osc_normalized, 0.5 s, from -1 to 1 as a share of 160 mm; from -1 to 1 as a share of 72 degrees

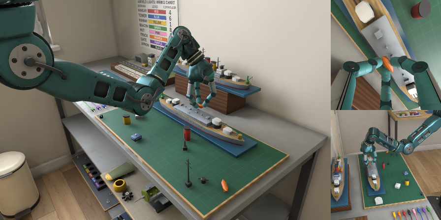R 610 76 98, 1 -1 -100, -52 86 -1, 17, tips 0 -17 152, 15 9 152, -13 8 153. Base. Camera 57 -527 491, 49 74 -46, 82 -57 -5

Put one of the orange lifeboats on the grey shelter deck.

[0.050, 0.114, -0.078, 0.000, 0.008, 0.010, 0.98, 0.000, 0.000, 0.000, 0.000, 0.000, 0.000, 0.000, 0.000, 0.000, 0.000, 0.000, 0.000]
